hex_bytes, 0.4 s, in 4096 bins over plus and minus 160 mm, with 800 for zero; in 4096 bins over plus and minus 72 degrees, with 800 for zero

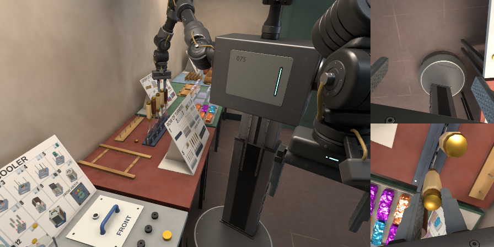R -132 475 1329, 0 100 0, -95 0 -31, 24. L 216 281 259, 0 100 0, -83 0 56, 110. Camera 747, 2 47 88, 100 -3 0

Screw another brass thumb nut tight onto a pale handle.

7FC7FC7F57F77F4D68FFF801802800800800800000
